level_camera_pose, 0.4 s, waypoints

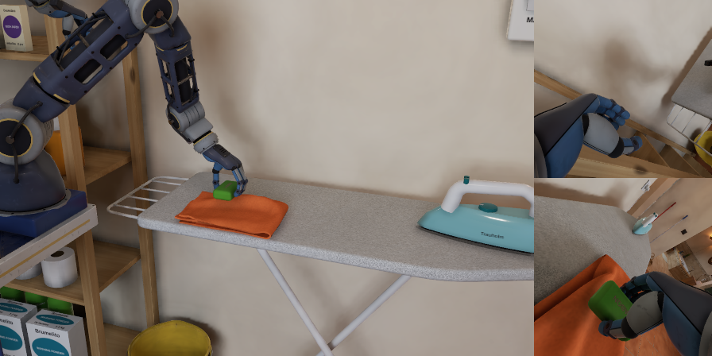R -94 509 1258, 0 100 0, 94 0 -34, 47, tips 13 7 105, 18 67 105, 3 67 105, -11 67 102. L -460 170 1366, 9 98 15, -50 18 -85, 31, tips 12 -18 104, 18 -61 105, 3 -61 105, -11 -61 103. Camera 1465, 0 36 93, 100 0 0
R476627565500600500594500466047t500500500i500500500m500500500r500500500 L385542592509598515450518415031t500500500i500500500m500500500r500500500

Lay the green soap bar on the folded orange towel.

R478634560500600500594500466033t500520497i499490498m500495499r500499500 L385542592509599514449517415031i500501500
